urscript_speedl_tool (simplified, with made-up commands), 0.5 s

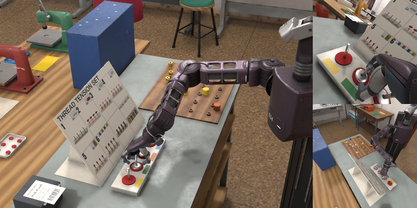R -91 1096 1209, -2 98 -21, -100 0 8, 28, tips 13 11 91, 13 68 91, 5 36 62, -8 34 55, -18 33 50. Base. Camera 1127, -1 57 82, 100 2 0

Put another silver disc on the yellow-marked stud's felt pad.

speedl(in_tool([-0.021, -0.010, -0.164, 0.01, -0.02, -0.03]), a=5)
rq_move(165)
set_thumb([0.000, 0.000, 0.000])
set_index([0.000, 0.000, 0.000])
set_middle([0.000, 0.000, 0.000])
set_ring([0.000, 0.000, 0.000])
set_little([0.000, 0.000, 0.000])
set_base([0.000, 0.000, 0.000])
